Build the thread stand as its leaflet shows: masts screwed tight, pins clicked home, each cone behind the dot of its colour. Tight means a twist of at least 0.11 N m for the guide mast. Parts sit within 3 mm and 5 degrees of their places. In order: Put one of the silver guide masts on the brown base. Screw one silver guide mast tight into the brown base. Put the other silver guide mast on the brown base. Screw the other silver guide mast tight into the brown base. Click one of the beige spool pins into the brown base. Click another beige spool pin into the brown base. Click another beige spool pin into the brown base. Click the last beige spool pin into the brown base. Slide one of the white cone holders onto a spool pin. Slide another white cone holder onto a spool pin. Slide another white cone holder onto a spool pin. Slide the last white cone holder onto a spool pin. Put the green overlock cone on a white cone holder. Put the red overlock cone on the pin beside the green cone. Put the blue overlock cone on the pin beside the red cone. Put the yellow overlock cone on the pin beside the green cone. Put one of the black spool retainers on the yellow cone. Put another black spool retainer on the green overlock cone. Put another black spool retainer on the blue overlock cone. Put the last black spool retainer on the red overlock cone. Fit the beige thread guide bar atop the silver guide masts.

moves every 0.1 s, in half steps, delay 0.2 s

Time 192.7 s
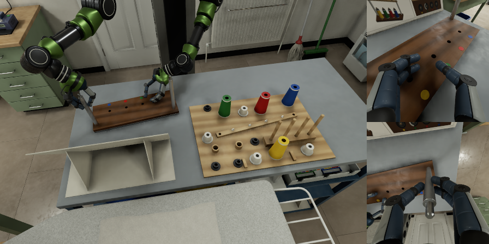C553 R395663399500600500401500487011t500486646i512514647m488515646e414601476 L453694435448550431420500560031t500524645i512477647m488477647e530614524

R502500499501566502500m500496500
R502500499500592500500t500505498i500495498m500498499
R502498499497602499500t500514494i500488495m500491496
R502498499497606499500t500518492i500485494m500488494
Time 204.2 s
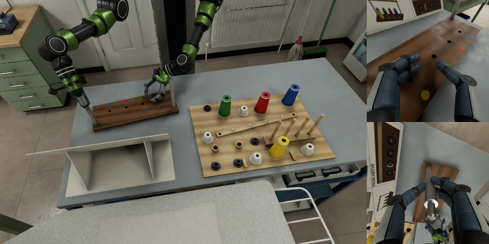C553 R395664398500600500459500591005t500489645i512513646m488510645e423612493 L453694435448550431420500560030t500524645i512477647m488477646e530614524

R497496503498590501500
R500496504498556501500
hold
Lm500495502
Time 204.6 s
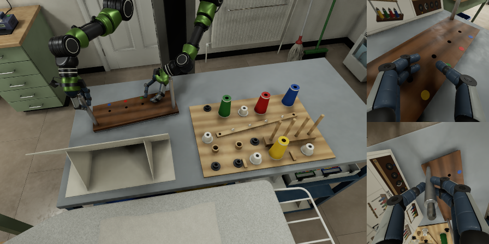C553 R395664398501600499511501599005t500489645i512513646m488510645e426614497 L453694435448550431420500560030t500524645i512477647m488477646e530614524

R500496504501502502500
hold
hold
Rt500518491i500486494m500489495
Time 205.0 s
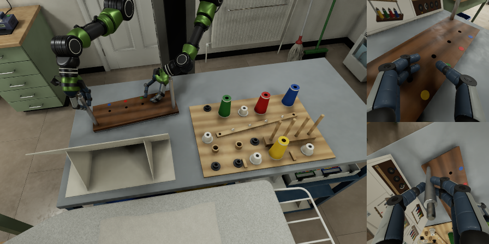C553 R395664398500600499513501599005t500489645i512513646m488510645e426614497 L453694435448550431420500560030t500524645i512477647m488477646e530614524

Rt500506498i500495499m500496499
Rt500499500i500501500m500501500
Rt500498500i500502500m500502500 Lm500495502
R500496504t500498500i500503500m500503500
Rt500497500i500504500m500504500 Lm500495502
Rt500487499i500512500m500514500
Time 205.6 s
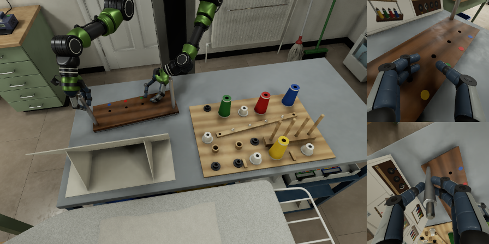C553 R395664398500600499513501599010t500486645i512515646m488512646e426614497 L453694435448550431420500560031t500524645i512477647m488477647e530614524

Rt500485499i500509500
Rt500490500i500507500m500509501 Lm500496502
Rt500497500
R503500501500492500500
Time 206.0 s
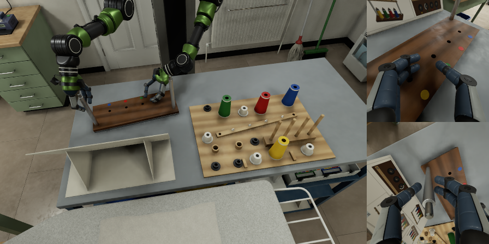C553 R395663398500600500513500599035t500472645i512525646m488525646e426614497 L453694435448550431420500560031t500524645i512477647m488476647e530614524

R503500501500460500500
R503500501500420500500
R503498501500390500500
R503498501500376500500
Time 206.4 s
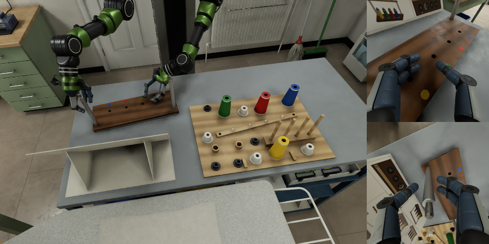C553 R395664398500600500502500600036t500472645i512526646m488526647e425613496 L453694435448550431420500560030t500524645i512477647m488477647e530614524

R505498502500372500500
R503498503499372498500
R503496503499372498500
R501496502499372498500 Lm500495501
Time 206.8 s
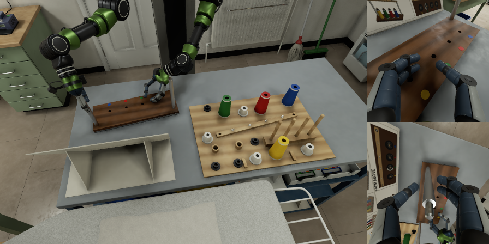C553 R395664399499600500431499572036t500472645i512526646m488526647e420610490 L453694435448550431420500560030t500524645i512477647m488477647e530614524

R502496504500372500500
R503496503502378499500
R503496503502412499500
hold
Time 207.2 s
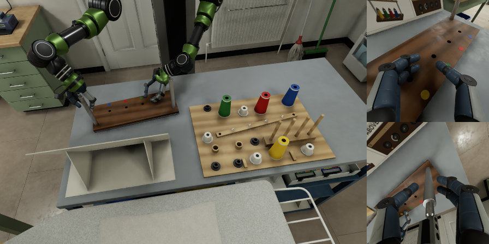C553 R395664399499600499400499507036t500472645i512526646m488526647e415603479 L453694435448550431420500560031t500524645i512477647m488477647e530614524

R502498504
Rt500503500i500496500m500496500
Rt500504500m500495500
Ri500496500m500495500
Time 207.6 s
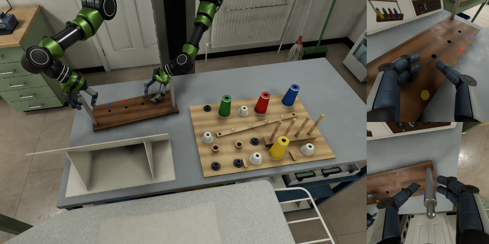C553 R396663399500600500401500487036t500472645i512526646m488526647e414601476 L453694435448550431420500560030t500524645i512477647m488477646e530614524

Rt500504500i500496500m500495500
Rt500504500i500496500m500495500
Ri500496500m500495500
Rt500504500i500496500m500495500
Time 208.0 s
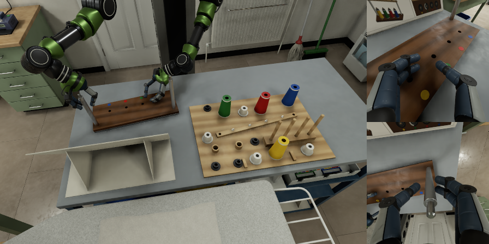C553 R396663399500600500401500487024t500478645i512520646m488519647e414601476 L453694435448550431420500560031t500524645i512477647m488477646e530614524

Rt500504500i500496500m500495500
Ri500496500m500495500 Lm500496502
Rt500504500i500496500m500495500
Rt500504501i500495500m500499500
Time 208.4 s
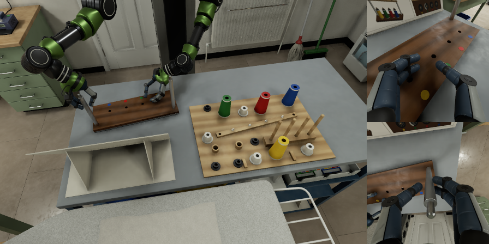C553 R396663399500600500401500487016t500482645i512516646m488514647e414601476 L453694435448550431420500560031t500524645i512477647m488477646e530614524

Ri500501500
Rt500504501i500501500
Rt500501499i500498499m500498499
Rt500510495i500489496m500490496
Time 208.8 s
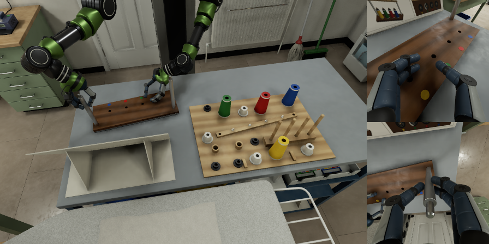C553 R396663399500600500401500487011t500486646i512516647m488513647e414601476 L453694435448550431420500560030t500524645i512477647m488477647e530614524

Rt500519489i500481492m500482492 Lm500496501
R501498502500506500500t500525486i500477490m500478490
R502498499500534500500t500519490i500482493m500484493
R502496499500566500500t500516493i500485494m500487495
R502498499499592498500
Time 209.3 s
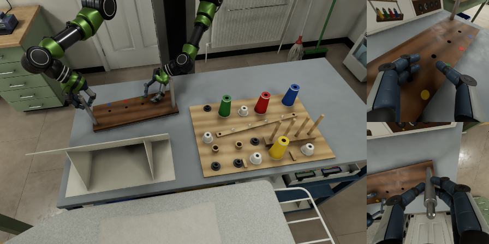C553 R396664399500600500401500489005t500489644i512513646m488510646e414601476 L453694435448550431420500560030t500524645i512477647m488477646e530614524

R500498500497602499500
R499498498497606499500
R499498498498606501500t500518491i500484493m500487494
R499498498498606501500t500517492i500485494m500488495
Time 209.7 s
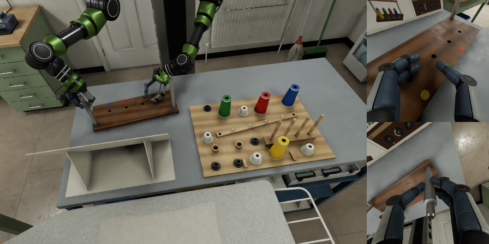C553 R395664399500600500410500545006t500488645i512512646m488509646e417607485 L453694435448550431420500560030t500524645i512477647m488477646e530614524

R498498501498606501500t500519490i500483493m500486493
R498498501498606501500
R498498501498606501500
R498498501498606501500t500522489i500482492m500484493
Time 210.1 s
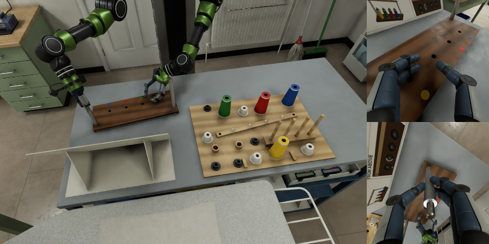C553 R395664398500600500452500588005t500488644i512512646m488509646e422612493 L453694435448550431420500560030t500524645i512477647m488477646e530614524

R498498501498600501500t500517491i500485493m500487494
R498496501498572501500t500506497i500495498m500496498 Lm500496502
R499498503498540501500t500499500i500501500m500501500
Rt500498500i500502500m500502500
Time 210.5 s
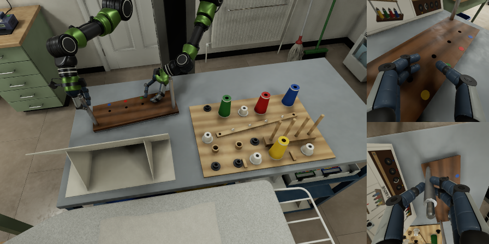C553 R395664398500600500502500600005t500488644i512512646m488509646e426614497 L453694435448550431420500560030t500524645i512477647m488477646e530614524

Rt500497500i500503500m500503500
R501498502t500496500i500504500m500504500
Rt500487500i500513500m500515500
Rt500489501i500511500m500517500
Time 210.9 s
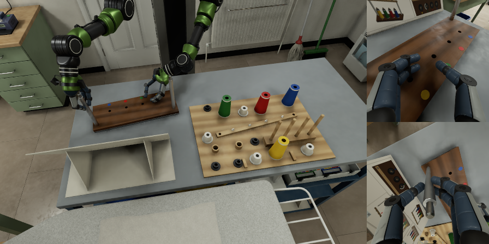C553 R395663398499600499514501599013t500484645i512516646m488513646e427614497 L453694435448550431420500560030t500524645i512477647m488477647e530614524

Ri500508500 Lm500496501
Rm500504500
R503498501500492500500 Lm500496501
R503498503500458500500
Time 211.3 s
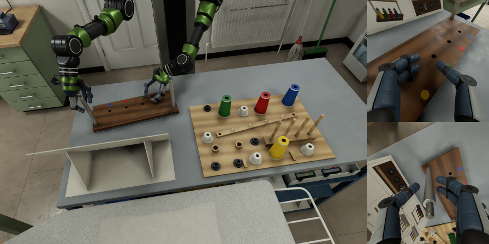C553 R394663398499600499513501599036t500474645i512526646m488528646e426614497 L453694435448550431420500560031t500524645i512477647m488477647e530614524

R503500503502420499500
R503500503500390500500
R503498503500376500500
R503498503499372498500
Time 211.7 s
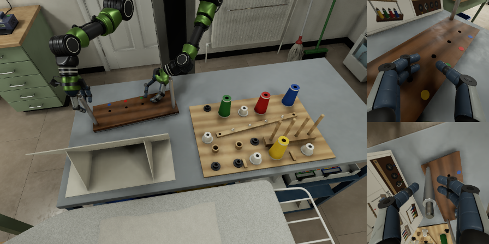C553 R395664399499600501478499598036t500473645i512526646m488527646e424613495 L453694435448550431420500560031t500524645i512477647m488477647e530614524

R503496503499372498500
R503496503499372498500
R503496503499372498500
R503498503500372500500
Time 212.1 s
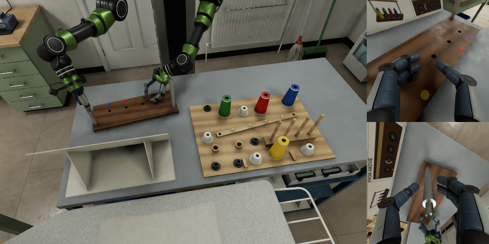C553 R395664399499600500424499565036t500473645i512526646m488527646e419609487 L453694435448550431420500560031t500524645i512477647m488477647e530614524

R503496503502378499500
R503496503502412499500
hold
hold
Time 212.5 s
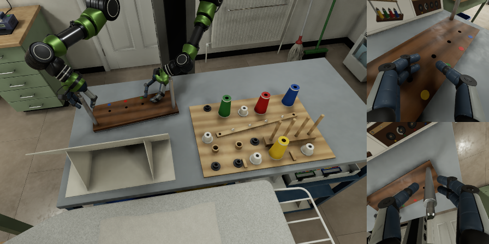C553 R396664399499600499400499499036t500473645i512526646m488527646e414602477 L453694435448550431420500560031t500524645i512477647m488477647e530614524

Rt500504500i500496500m500497500
Rt500505500i500495500m500496500
Rt500505500
Rt500505500i500495500m500496500
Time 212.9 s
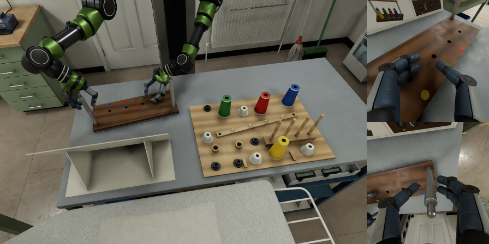C553 R396663399500600500401500487033t500475646i512525646m488525646e414601476 L453694435448550431420500560031t500524645i512477647m488477646e530614524

Rt500505500i500495500m500496500
Rt500505500m500496500
Rt500505500i500495500m500496500
Rt500505500i500495500m500496500
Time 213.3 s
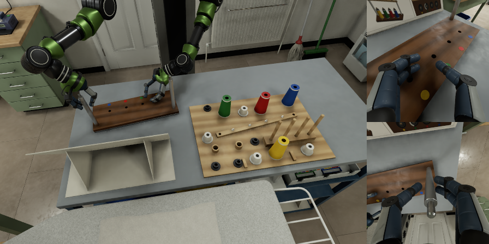C553 R396663399500600500401500487021t500481645i512519646m488521646e414601476 L453694435448550431420500560031t500524645i512477647m488477646e530614524

Rt500505500m500496500
Rt500505500i500495500m500496500
Rt500501500i500501500m500496501
Rm500496501
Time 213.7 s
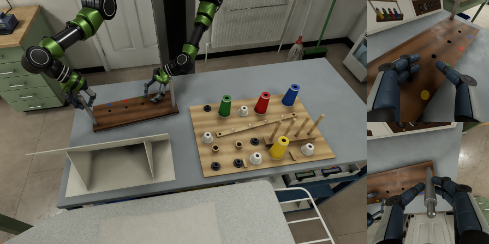C553 R396663399500600500401500487012t500487646i512515647m488516646e414601476 L453694435448550431420500560031t500524645i512477647m488477646e530614524

R501500502500506500500t500499499i500500499m500495500
R501500502500534500500t500511495i500490497m500494497
R503500501500566500500t500519491i500484494m500488494
R502500499500592500500i500486495m500490495 Lm500497502
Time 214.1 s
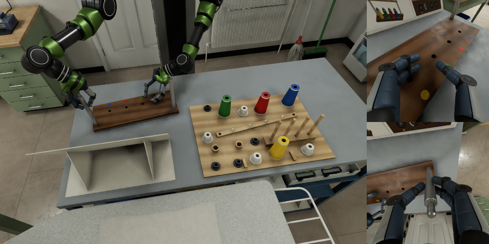C553 R396663399500600500401500489011t500486646i512515647m488513647e414601476 L453694435448550431420500560031t500524645i512477647m488477646e530614524

R500498500500602500500t500519491i500486494m500488494
R500498500497606499500t500521489i500483493m500486493
R500498500497606499500t500523488i500482492m500484493
R498498501498606501500t500525486i500480491m500483492
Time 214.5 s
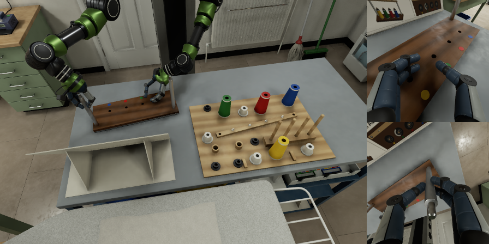C553 R396664399500600501407499538006t500489645i512513646m488512646e417607484 L453694435448550431420500560030t500524645i512477647m488477647e530614524

R498496501498606501500
R498496501498606501500 Lm500496501
R499496503498608501500i500480491
R499498503498606501500 Lm500495501
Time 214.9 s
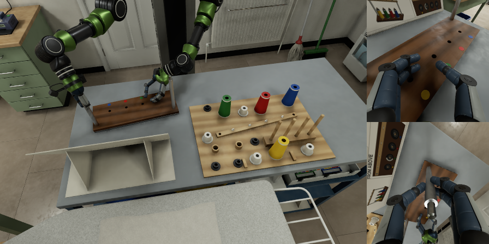C553 R395664398500600500445500584005t500489644i512513646m488511645e422612493 L453694435448550431420500560030t500524645i512477647m488478647e530614524

R497498503498602501500
R500496504498572501500 Lm500495502
R500496504498540501500
hold
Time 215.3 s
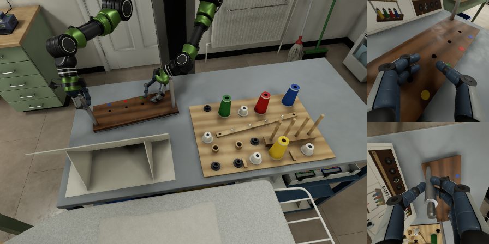C553 R395664398500600500502500600005t500489644i512512646m488511645e426614497 L453694435448550431420500560030t500524645i512477647m488477646e530614524

hold
R502496504501502502500
hold
hold
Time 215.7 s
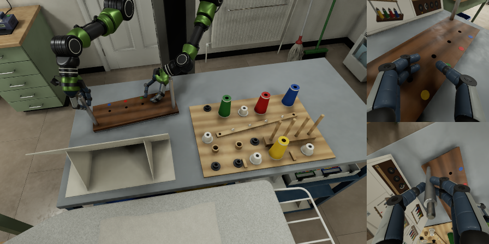C553 R395664398500600499512501599005t500489644i512512646m488511645e426614497 L453694435448550431420500560030t500524645i512477647m488477647e530614524

hold
Rt500513494i500490496m500492496
Rt500499500i500499500m500499500
Rt500498500i500502500m500501500
Rt500498500i500503500m500502500
Rt500498500i500504500m500504500
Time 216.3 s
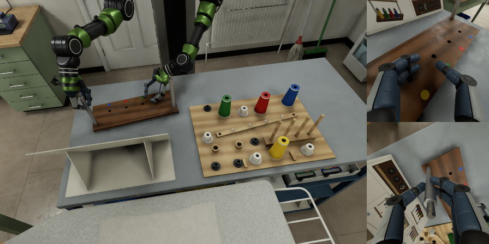C553 R395664398500600499513501599007t500487645i512512646m488512646e427614497 L453694435448550431420500560031t500524645i512477647m488477647e530614524

Rt500492500i500508500m500509500
Rt500486500i500512500m500514501
Rt500488500i500509500m500510501
Rt500494500
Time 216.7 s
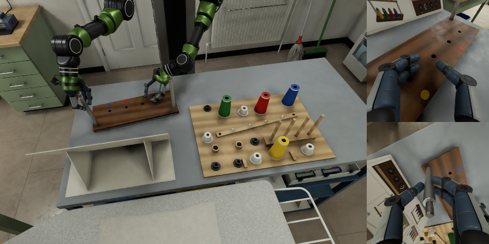C553 R395663398500600499513501599019t500482645i512519646m488517646e427614497 L453694435448550431420500560031t500524645i512477647m488477647e530614524

hold
R502500504500478500500m500501500
R503500503500440500500
R503500503500402500500 Lm500496501
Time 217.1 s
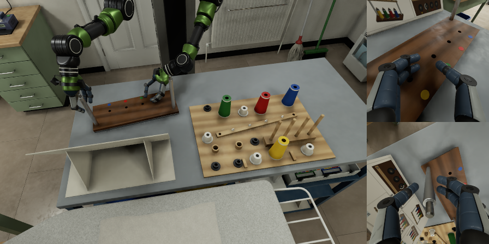C553 R395663398500600499513501599036t500473645i512526646m488525647e426614497 L453694435448550431420500560031t500524645i512477647m488477647e530614524

R503498501500382500500
R503498501500374500500
R503496501499372498500
R503498503499372498500
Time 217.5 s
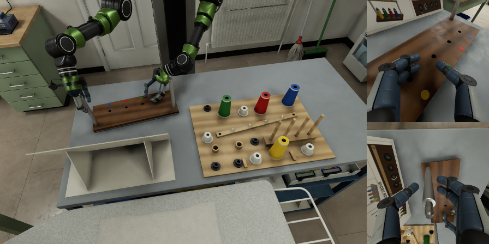C553 R395664399499600500461500592036t500473645i512526646m488526647e422612493 L453694435448550431420500560031t500524645i512477647m488477647e530614524

R502498504499372498500
R502498504500372500500
R502496504502372499500
R504496505502394499500
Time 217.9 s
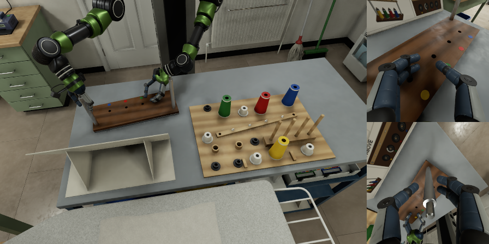C553 R395664399499600499410500543036t500473645i512526646m488526647e417606483 L453694435448550431420500560031t500524645i512477647m488477646e530614524

R503496503502432499500
hold
hold
Rt500504500i500496500m500495500
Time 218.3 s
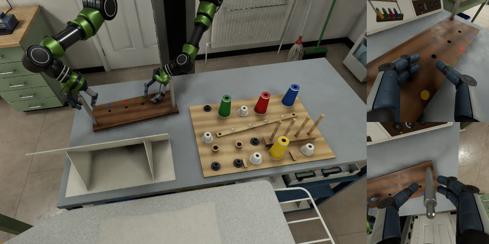C553 R396664399500600499401500487036t500473645i512526646m488526647e414601476 L453694435448550431420500560030t500524645i512477647m488477646e530614524

hold
Rt500504500i500496500m500495500
Rt500504500i500496500m500495500
Rt500504500i500496500m500495500
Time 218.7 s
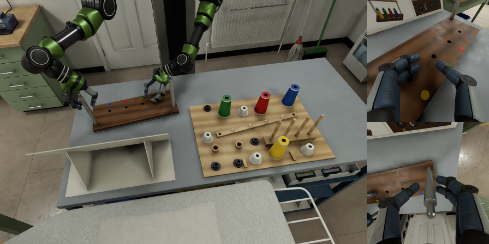C553 R396664399500600500401500486029t500476645i512523646m488522647e414601476 L453694435448550431420500560031t500524645i512477647m488477646e530614524

Rt500504500i500496500m500495500
Rt500504500i500496500m500495500
Rt500504500i500496500m500495500 Lm500497502
Rt500504500i500496500m500495500
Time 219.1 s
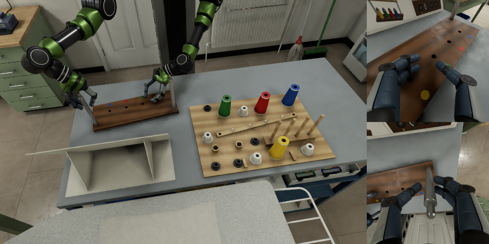C553 R396664399500600500401500487020t500481645i512519646m488517647e414601476 L453694435448550431420500560031t500524645i512477647m488477646e530614524

Rt500504500i500496500m500495500
Rt500504500i500496500m500499499
Rt500504500i500501500m500500499
Rt500503499i500497499m500495498
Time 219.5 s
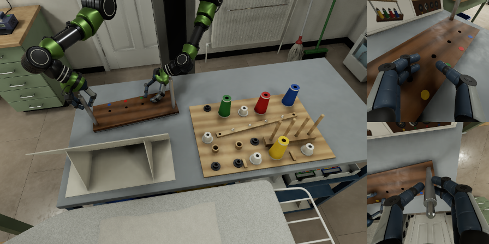C553 R395664399500600500401500487011t500486645i512514647m488513647e414601476 L453694435448550431420500560030t500524645i512477647m488477647e530614524

Rt500512494i500489496m500487496
Rt500517491i500484494m500482493
Rt500517491
R503496501500518500500i500485494 Lm500496501
R503496501500550500500t500517492
